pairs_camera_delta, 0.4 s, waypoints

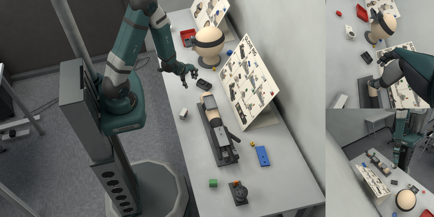R 140 -138 1644, 27 68 68, 59 -68 45, 57, tips 15 11 124, 24 83 125, 7 83 125. Base. Camera 1383, -13 -62 -78

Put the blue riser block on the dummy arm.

position x=+100 y=+84 z=-73 rotation rx=+2.9 ry=+13.0 rz=+15.9 grip=+1 thumb thumb_x=+0 thumb_y=+0 thumb_z=+0 index index_x=+0 index_y=+0 index_z=+0 middle middle_x=+0 middle_y=+0 middle_z=+0 | base forward=+0 left=+0 turn_left=+0.0
